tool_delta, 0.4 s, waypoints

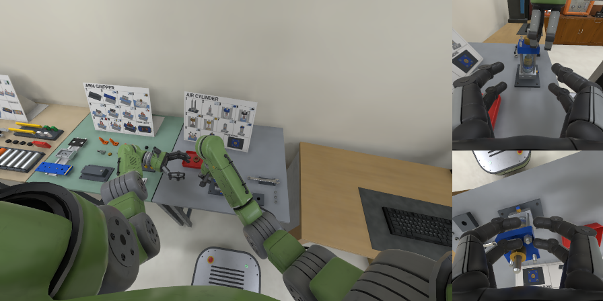R -52 681 324, 0 100 0, -92 0 39, 15, tips 19 -16 131, 18 16 131, -18 16 130, -18 -16 130. L -192 671 387, 96 26 -14, -14 0 -99, 72, tips 18 44 147, 18 -44 147, -18 -43 147, -18 44 146. Base. Camera 830, 0 81 59, 100 0 0

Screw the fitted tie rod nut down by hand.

R500500500500500500493t500506500i500495500m500495500r500505500 L500500500500500500499t500500500i500500500m500500500r500500501 B500500500
